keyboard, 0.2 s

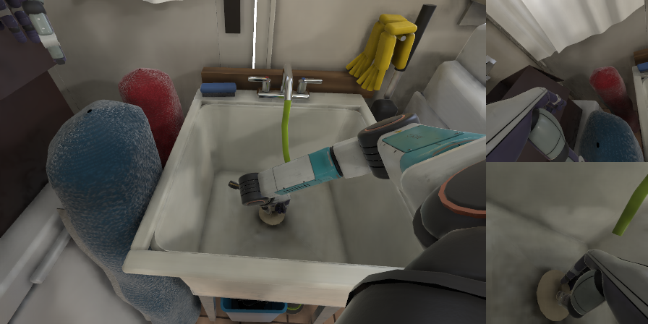R 98 669 440, 7 99 -9, 67 2 75, 10, tips 15 34 122, 21 59 122, 4 59 123, -12 54 119, -27 55 107. L -288 119 366, 0 100 0, 65 0 -76, 93, tips 15 10 122, 21 -103 119, 4 -105 123, -13 -106 119, -28 -102 98. Camera 716, 0 71 70, 100 0 0

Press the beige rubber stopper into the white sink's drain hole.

R> f8 s1 x10 index 0 -1 0 ring 0 -1 0 little -1 -1 0
